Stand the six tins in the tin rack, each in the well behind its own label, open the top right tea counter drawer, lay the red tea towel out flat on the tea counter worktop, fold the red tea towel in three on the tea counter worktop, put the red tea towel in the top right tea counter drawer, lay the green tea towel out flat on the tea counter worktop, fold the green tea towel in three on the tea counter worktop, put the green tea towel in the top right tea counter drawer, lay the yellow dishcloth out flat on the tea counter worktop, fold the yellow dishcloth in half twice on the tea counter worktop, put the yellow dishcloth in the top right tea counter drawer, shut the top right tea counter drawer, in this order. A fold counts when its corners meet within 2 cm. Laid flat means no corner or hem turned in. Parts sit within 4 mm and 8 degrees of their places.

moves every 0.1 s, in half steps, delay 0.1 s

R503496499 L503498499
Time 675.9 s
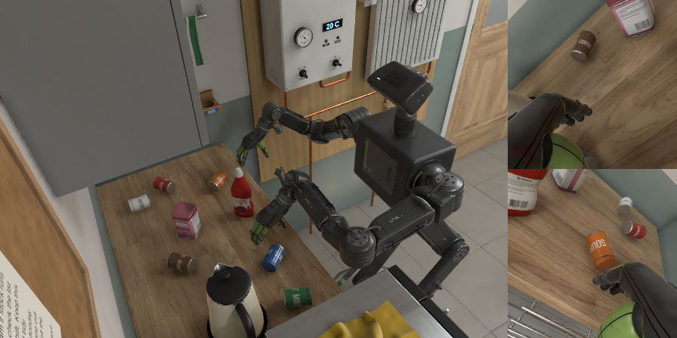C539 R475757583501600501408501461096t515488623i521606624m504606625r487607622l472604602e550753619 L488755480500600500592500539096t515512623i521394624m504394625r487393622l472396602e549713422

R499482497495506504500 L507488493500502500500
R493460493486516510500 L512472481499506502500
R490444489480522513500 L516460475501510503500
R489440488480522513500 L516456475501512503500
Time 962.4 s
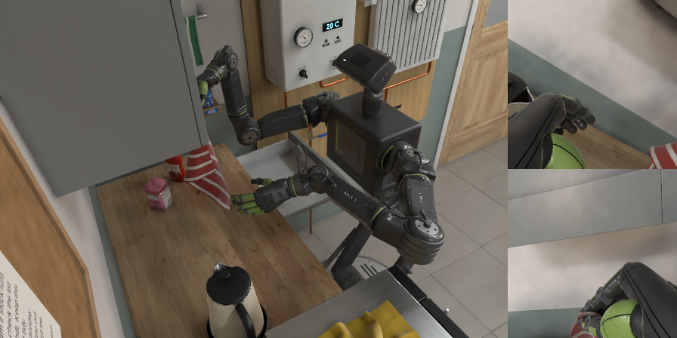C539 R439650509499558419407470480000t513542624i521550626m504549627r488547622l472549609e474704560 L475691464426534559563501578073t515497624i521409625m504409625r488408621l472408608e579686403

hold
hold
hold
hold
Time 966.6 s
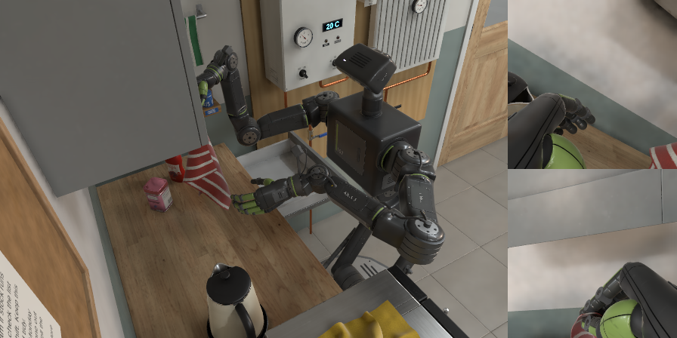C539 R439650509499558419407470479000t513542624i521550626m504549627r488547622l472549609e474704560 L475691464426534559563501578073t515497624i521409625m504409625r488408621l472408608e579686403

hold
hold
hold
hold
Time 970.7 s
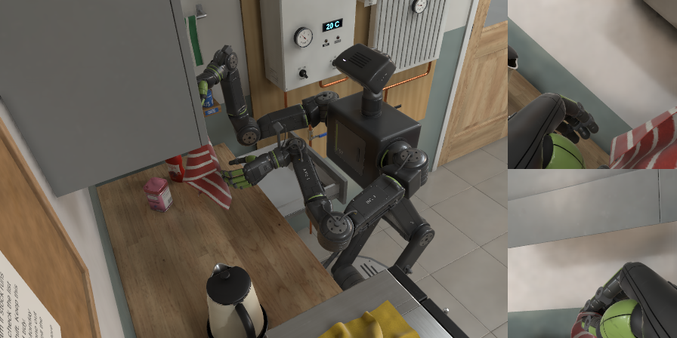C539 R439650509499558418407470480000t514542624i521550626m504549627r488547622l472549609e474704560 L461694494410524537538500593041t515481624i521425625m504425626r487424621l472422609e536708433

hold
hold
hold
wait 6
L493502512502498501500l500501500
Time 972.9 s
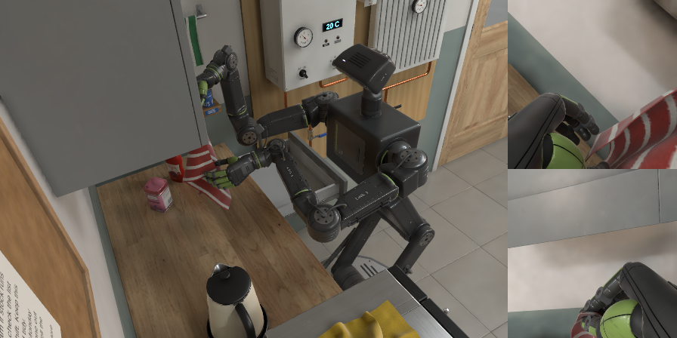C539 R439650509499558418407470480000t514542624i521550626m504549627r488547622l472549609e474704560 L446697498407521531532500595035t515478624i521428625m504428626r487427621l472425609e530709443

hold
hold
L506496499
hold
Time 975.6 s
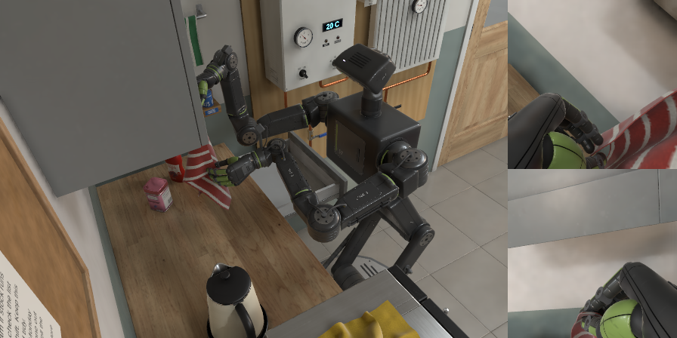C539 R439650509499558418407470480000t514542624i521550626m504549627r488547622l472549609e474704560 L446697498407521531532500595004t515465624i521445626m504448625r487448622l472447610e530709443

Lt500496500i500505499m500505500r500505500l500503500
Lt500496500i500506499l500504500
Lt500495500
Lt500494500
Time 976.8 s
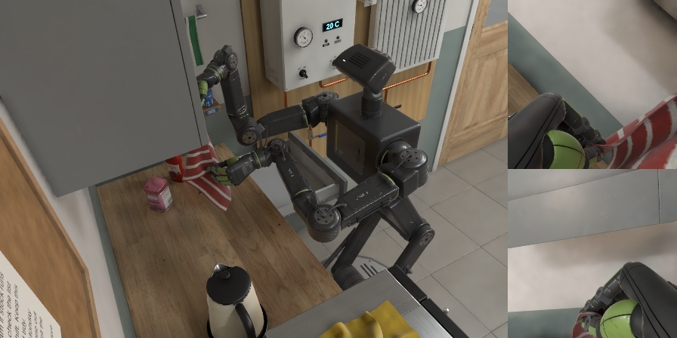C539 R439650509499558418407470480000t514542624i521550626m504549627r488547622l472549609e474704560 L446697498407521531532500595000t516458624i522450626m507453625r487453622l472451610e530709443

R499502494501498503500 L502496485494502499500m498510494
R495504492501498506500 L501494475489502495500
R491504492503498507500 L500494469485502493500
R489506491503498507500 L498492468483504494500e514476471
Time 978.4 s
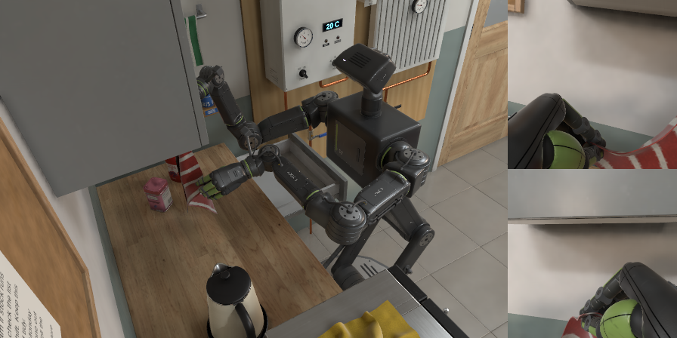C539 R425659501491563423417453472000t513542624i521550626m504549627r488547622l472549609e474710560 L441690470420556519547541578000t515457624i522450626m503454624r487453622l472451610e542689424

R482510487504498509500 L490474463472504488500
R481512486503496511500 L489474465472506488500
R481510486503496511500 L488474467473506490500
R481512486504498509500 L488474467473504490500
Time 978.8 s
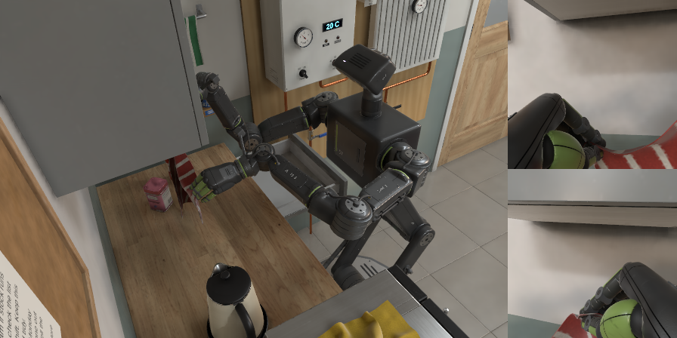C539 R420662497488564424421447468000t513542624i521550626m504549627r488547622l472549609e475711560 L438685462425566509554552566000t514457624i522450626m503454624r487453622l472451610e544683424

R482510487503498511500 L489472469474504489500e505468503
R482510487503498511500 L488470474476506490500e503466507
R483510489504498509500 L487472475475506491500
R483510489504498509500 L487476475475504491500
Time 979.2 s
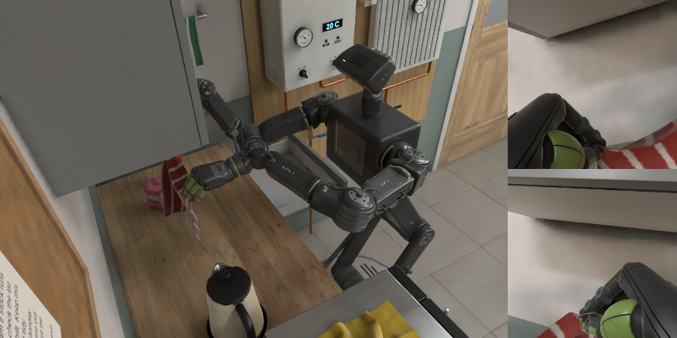C539 R415665495484565426426443465000t513542624i521550626m504549627r488547622l472549609e475711560 L435680455431572499561559553000t514457624i522450626m503454624r487453622l472451610e545676425

R485508490504498509500 L488472478478504491500
R486508489502498508500 L488472481479504492500
R487508490502500508500 L489474484479504492500
R487508490502500508500 L489476484481504493500
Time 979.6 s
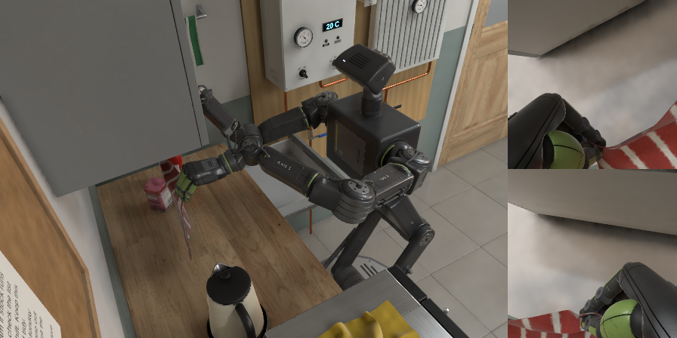C539 R411667492482566427430439463000t513542624i521550626m504549627r488547622l472549609e475711559 L432675450436576488566563541000t514457624i522450626m503454624r487453622l472451610e544672427

R489506491502498508500 L490478486483504494500
R489504491503498507500e497492508 L490480489483504494500
R492504495503498507500e494490513 L492480490484502495500
R494502499e495492511 L495482492489502495500
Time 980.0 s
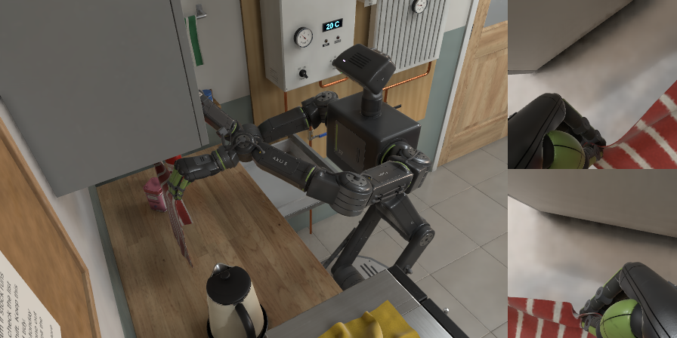C539 R407669490479566428434436461000t514542624i521550626m504549627r488547622l472549609e474710561 L429671447439577480571564531000t514457624i522450626m503454624r487453622l472451610e543668430

R498500499
hold
hold
hold
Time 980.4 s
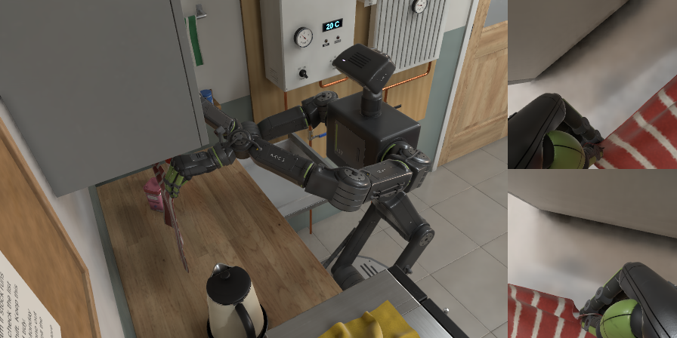C539 R406670490478566428435436460000t514542624i521550626m504549627r488547622l472549609e474710561 L428670446440577477572564528000t514457624i522450626m503454624r487453622l472451610e542668431

hold
hold
hold
hold
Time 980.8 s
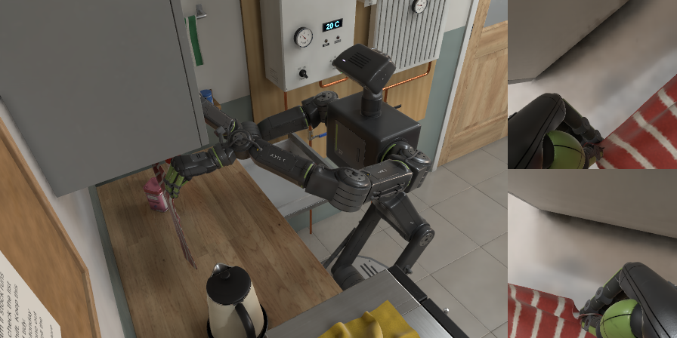C539 R406670490478566428435436460000t514542624i521550626m504549627r488547622l472549609e474710561 L428670446440577478572564528000t514457624i522450626m503454624r487453622l472451610e542668431

hold
hold
hold
hold
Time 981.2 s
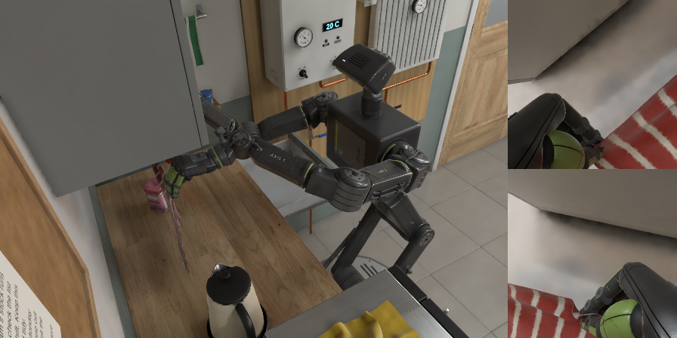C539 R406670490478566428435436460000t514542624i521550626m504549627r488547622l472549609e474710561 L428670446440577478572564528000t514457624i522450626m503454624r487453622l472451610e542668431

hold
hold
hold
hold
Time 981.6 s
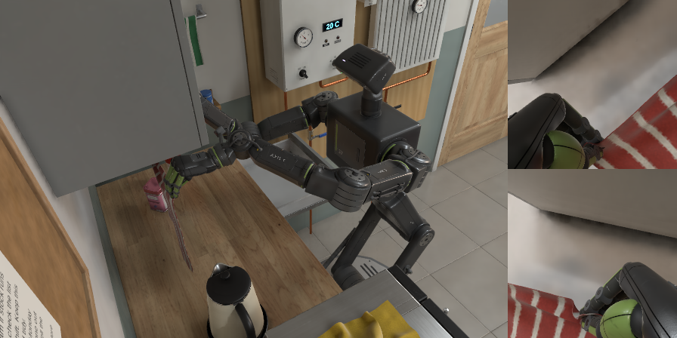C539 R406670490478566428435436460000t514542624i521550626m504549627r488547622l472549609e474710561 L428670446440577478572564528000t514457624i522450626m503454624r487453622l472451610e542668431

hold
hold
hold
hold
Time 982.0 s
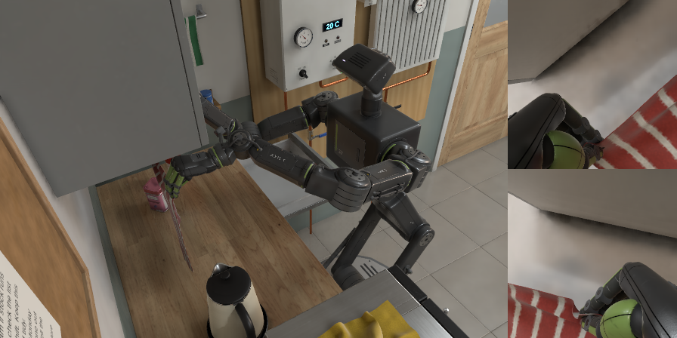C539 R406670490478566428435436460000t514542624i521550626m504549627r488547622l472549609e474710561 L428670446440577478572564528000t514457624i522450626m503454624r487453622l472451610e542668431

hold
hold
hold
hold
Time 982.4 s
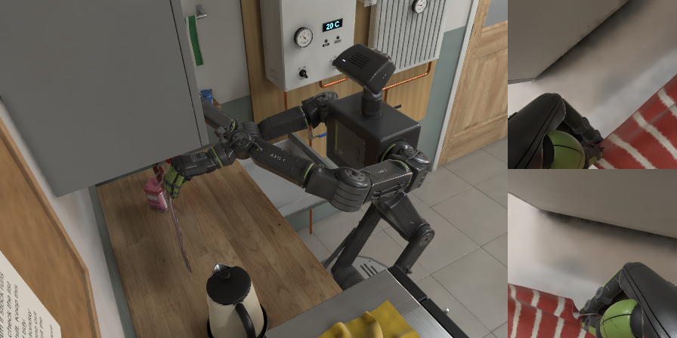C539 R406670490478566428435436460000t514542624i521550626m504549627r488547622l472549609e474710561 L428670446440577478572564528000t514457624i522450626m503454624r487453622l472451610e542668431

hold
hold
hold
hold
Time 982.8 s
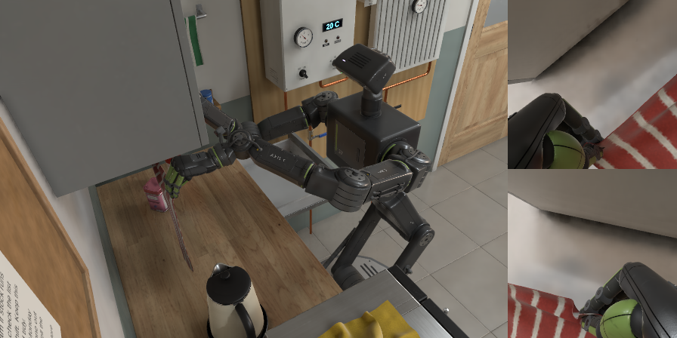C539 R406670490478566428435436460000t514542624i521550626m504549627r488547622l472549609e474710561 L428670446440577478572564528000t514457624i522450626m503454624r487453622l472451610e542668431

hold
hold
hold
hold
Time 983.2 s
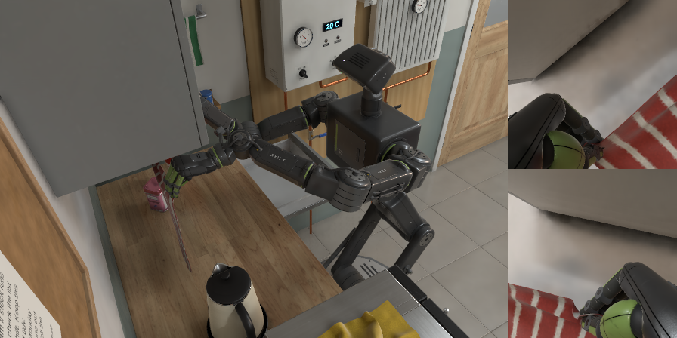C539 R406670490478566428435436460000t514542624i521550626m504549627r488547622l472549609e474710561 L428670446440577478572564528000t514457624i522450626m503454624r487453622l472451610e542668431

hold
hold
hold
hold
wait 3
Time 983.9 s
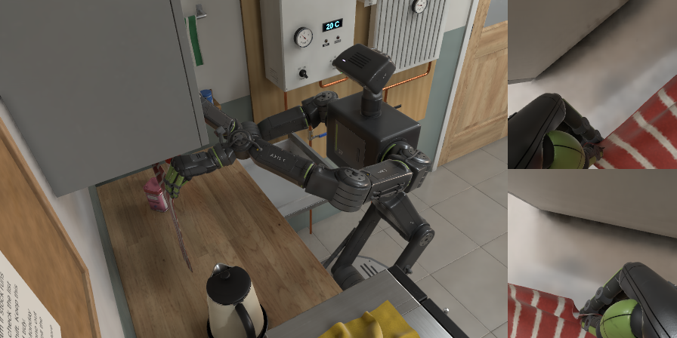C539 R406670490478566428435436460000t514542624i521550626m504549627r488547622l472549609e474710561 L428670446440577478572564528000t514457624i522450626m503454624r487453622l472451610e542668431

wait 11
Le501488506
Le508470510
Le510462514
Le509462515
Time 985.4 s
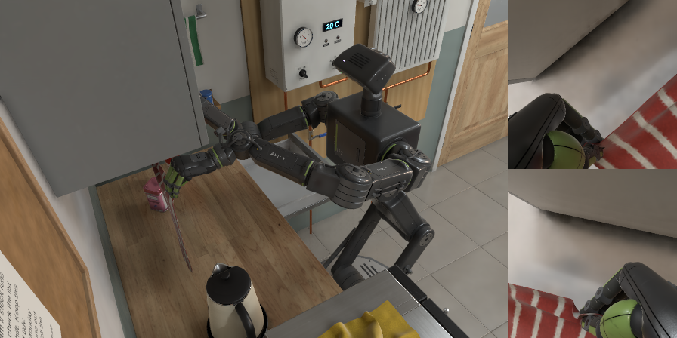C539 R406670490478566428435436460000t514542624i521550626m504549627r488547622l472549609e474710561 L428670446440577477572564528000t514457624i522450626m503454624r487453622l472451610e544662432

Le507464519
L503496499e508464521
Le504472519
hold
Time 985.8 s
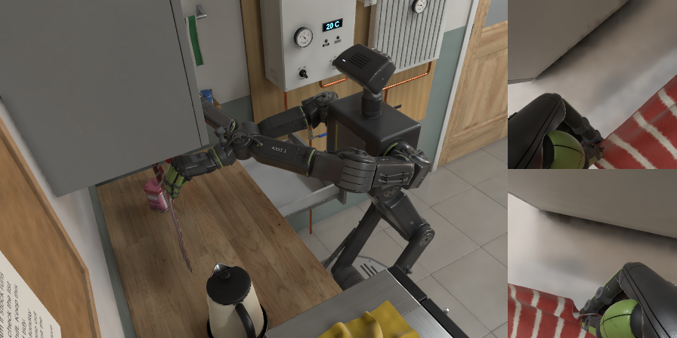C539 R406670490478566428435436460000t514542624i521550626m504549627r488547622l472549609e474710561 L428670446440577478572564528000t514457624i522450626m503454624r487453622l472451610e547654436

hold
hold
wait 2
L504498500499500502500
R490500494501500503500 L491500492
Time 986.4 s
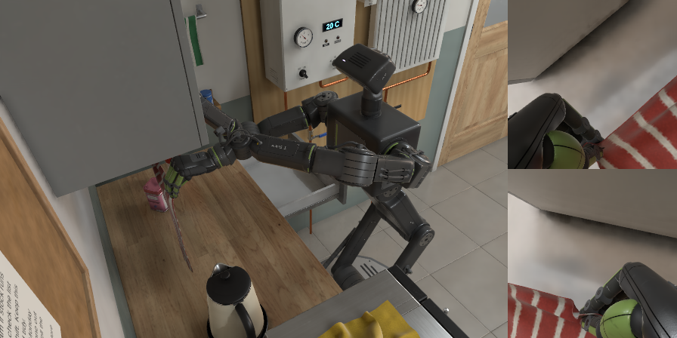C539 R406670490478566428435436460000t514542624i521550626m504549627r488547622l472549609e474710561 L428670446440577478572564528000t514457624i522450626m503454624r487453622l472451610e547654436

R452506475500502504500 L453506473498500503500
R426512461499502506500 L426514461496500507500e440544540
R426520461497502508500t504524489i498485493m501492495 L426524463495500508500e442548544
R443524471496504510500t505528486i498483492m501491494 L444526472496498510500
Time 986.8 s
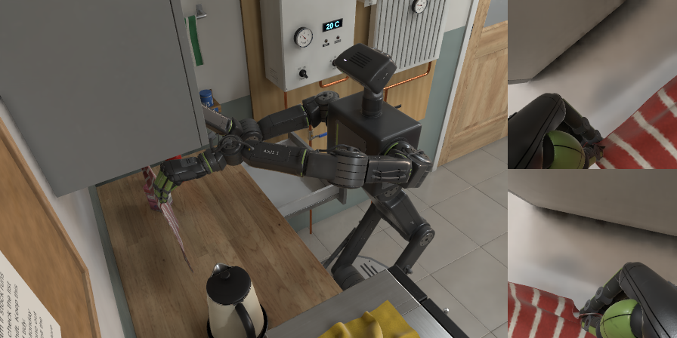C539 R395672484476565428436434461000t514542624i521550626m504549627r488547622l472549609e474701556 L416672440438575476570566527000t514457624i522450626m503454624r487453622l472451610e538661442

R468526483496504510500t505533483i496482491m501489493 L468526483496500510500
R490526494499504509500t505535481i494482491m501487493 L492528495
R512532503502502504500t505529485i496483492m501489494 L512534503
R530540512506502499500t504521491i498486494m501491496 L531542510501502498500
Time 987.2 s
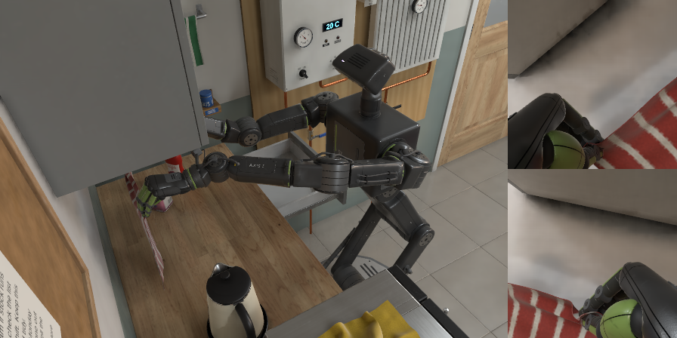C539 R388679481471563428439430463000t513544624i521550625m503550626r488547622l472549609e475704554 L410679437435571475567570525000t514457624i522450626m503454624r487453622l472451610e535667442

R543546522505500496500t504520492i498487495 L545546519501504494500
R551550525505500496500t504525489i498484493m500490495e506574536 L552548523501504494500e528496463
R552548526508498495500t506529485i498482491m502489494e507562542 L552548523503502492500
R548546525509498494500t507533482i499479490m502489493e507548542 L548548521504502490500
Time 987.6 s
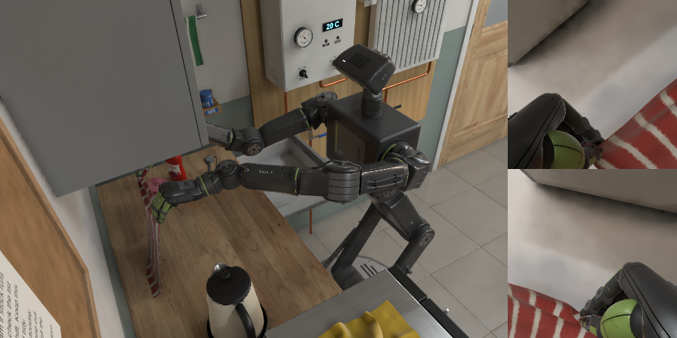C539 R397689485472567431438433460000t512543624i519550626m503549626r488547622l472549609e477720562 L419689441436574477569568525000t514457624i522450626m503454624r487453622l472451610e541666434

R545546523507498493500t508536480i499477489m503487493e508542536 L546548521504504490500
R544546520507496493500t507539477i497476488m502486492 L544548520502504489500
R544546520507496493500 L544548520502504489500
R545544523507498493500 L545546519504504490500
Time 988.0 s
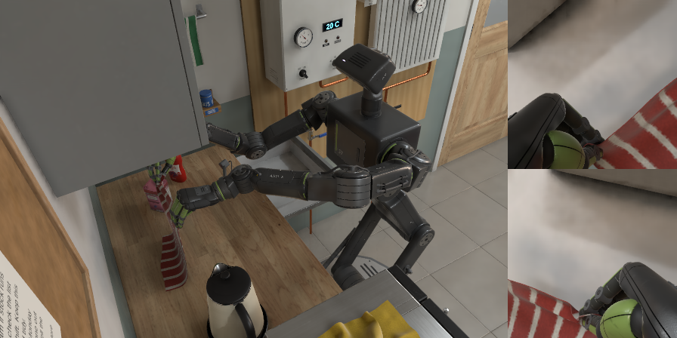C539 R407700490477571434435438456000t513544624i521550626m502549626r488547622l472549609e479730569 L428700446441578480574562524000t514457624i522450626m503454624r487453622l472451610e545667428

R545544523507498493500i497476487 L547546520504504490500
R545544523509496494500 L546546521503502488500
R543546522510496492500 L546546521503502488500e512502489
R543544522508498491500 L546544521502504489500e511500490
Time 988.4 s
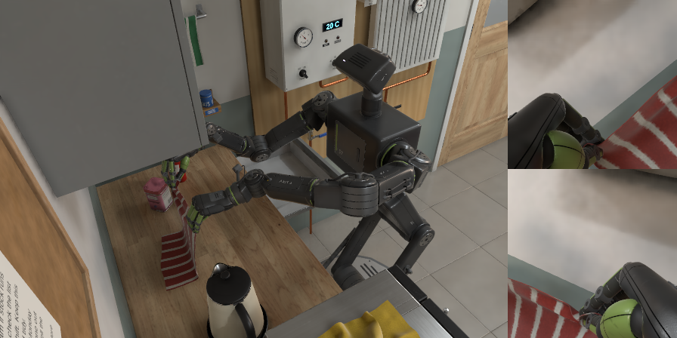C539 R416710494482576438433444451000t513545624i521550626m502549626r488547622l472549609e483738576 L438710451447583484579556524000t514456624i522450626m503454624r487453622l472451610e548668425

R545544523507498493500 L546542521504504490500
R545544523509496494500 L547544520504504490500
R546544521509496494500 L547544520502504489500
R546542521509498494500 L546542521502504489500
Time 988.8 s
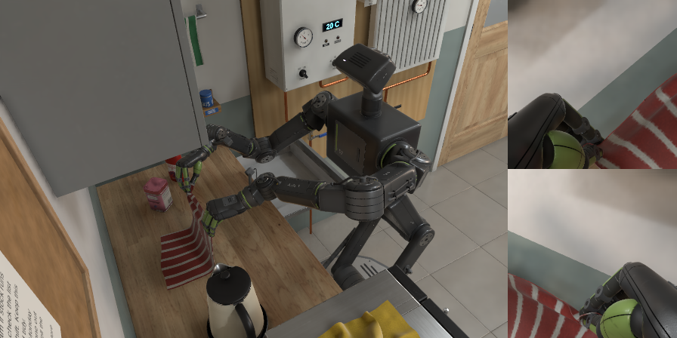C539 R426720499487580442431450447000t513545624i521550626m502549627r488547622l472549609e488744582 L447720455452587487584550522000t514456623i522449626m503454625r487453622l472451610e551670422

R545542523507498493500 L546542521504502490500e504508493
R545542523510498492500 L547542522504504490500e503506495
R546540524510498492500 L547540522503504488500
R547538522511496493500 L548540521501504487500
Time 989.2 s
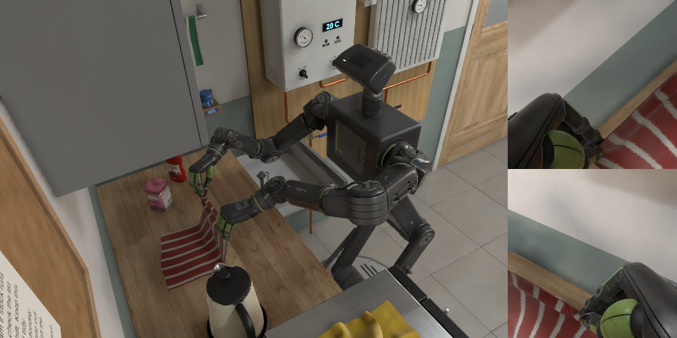C539 R436730504492584446429457443000t513545624i521550626m502549627r488547622l472549609e494750589 L457730460458590490588543521000t514456623i522449626m502454625r487453622l472451610e552672420

R547538522513496491500 L549540524502504485500
R547538522514496490500 L549540524502504485500
R548538525514496490500 L549538524502504485500e500502500
R549538524513496491500 L549536524502504485500e499500502
